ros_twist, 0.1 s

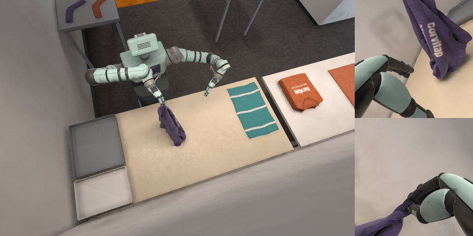R 514 -34 547, 56 7 -83, 82 8 56, 0, tips 11 43 101, 20 47 105, 5 45 104. L 437 349 317, 12 -24 -96, -59 76 -26, 81, tips 13 10 103, 18 -89 104, 3 -90 105. Base. Camera 911 -134 1430, -30 16 -94, 39 92 3

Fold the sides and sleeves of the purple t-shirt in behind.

right_twist: {linear: {x: -0.013, y: -0.008, z: 0.203}, angular: {x: 0.06, y: -0.39, z: 0.03}}
right_gripper: {position: 0.000}
right_thumb: {thumb_x: 0.000, thumb_y: 0.000, thumb_z: 0.000}
right_index: {index_x: 0.000, index_y: 0.000, index_z: 0.000}
right_middle: {middle_x: 0.000, middle_y: 0.000, middle_z: 0.000}
left_twist: {linear: {x: -0.012, y: -0.005, z: 0.016}, angular: {x: -0.07, y: -0.03, z: -0.16}}
left_gripper: {position: 0.081}
left_thumb: {thumb_x: 0.000, thumb_y: 0.000, thumb_z: 0.000}
left_index: {index_x: 0.000, index_y: 0.000, index_z: 0.000}
left_middle: {middle_x: 0.000, middle_y: 0.000, middle_z: 0.000}
cmd_vel: {linear: {x: 0.000, y: 0.000}, angular: {z: 0.00}}
